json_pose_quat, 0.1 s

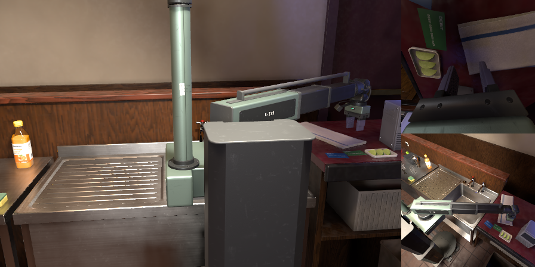R 491 -633 515, -1 1 -100, 93 36 0, 44. Base. Camera -968 207 966, 95 -9 -30, -10 -100 -1
{"arm": {"position": [0.491, -0.633, 0.515], "rotation": [0.005, -0.567, -0.824, -0.002], "gripper": 0.044}, "base": [0.000, 0.000, 0.000]}

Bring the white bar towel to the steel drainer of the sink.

{"arm": {"position": [0.491, -0.633, 0.488]}}
